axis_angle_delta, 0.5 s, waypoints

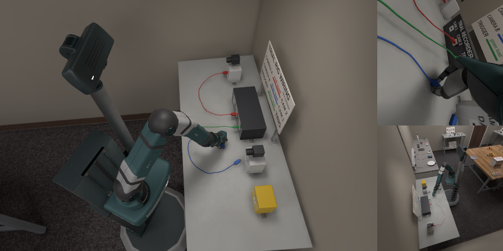R 301 458 876, 25 -3 -97, 17 98 1, 7, tips 16 29 124, 16 57 126, 7 45 63. Base. Camera 460 -133 2024, -28 46 -84, 90 44 -6

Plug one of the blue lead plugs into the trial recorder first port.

position: -0.4 -0.2 -0.4; rotation: 0.05 -0.76 0.65 40.1; gripper: 0.0; thumb: 0.1 1.2 -0.3; index: 0.2 -1.1 -0.4; middle: 0.0 -0.1 0.0
base: 0.0 0.0 0.0
